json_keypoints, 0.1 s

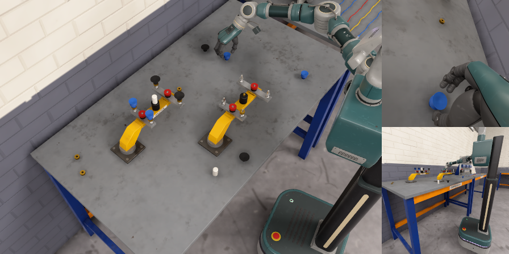R 652 -323 901, 0 0 -100, 62 78 0, 42, tips 15 18 124, 24 76 125, 6 75 125, -10 41 66, -22 39 60. Base. Camera 151 895 2155, 29 -50 -82, -88 -48 -2
{"arm": {"points": [652.6, -323.6, 1020.9, 632.9, -347.2, 900.9, 671.7, -298.8, 901.0], "thumb": [14.7, 18.5, 124.4], "index": [24.1, 75.5, 125.2], "middle": [5.8, 75.4, 124.8], "ring": [-10.1, 40.6, 66.1], "little": [-21.6, 38.6, 59.5]}, "base": [0.0, 0.0, 0.000]}

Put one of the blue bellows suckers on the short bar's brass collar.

{"arm": {"points": [652.8, -323.0, 1010.0, 633.4, -346.6, 889.9, 672.1, -298.3, 890.1], "thumb": [14.8, 19.0, 124.1], "index": [24.0, 75.6, 125.2], "ring": [-10.2, 40.5, 65.5], "little": [-21.1, 39.1, 59.2]}}
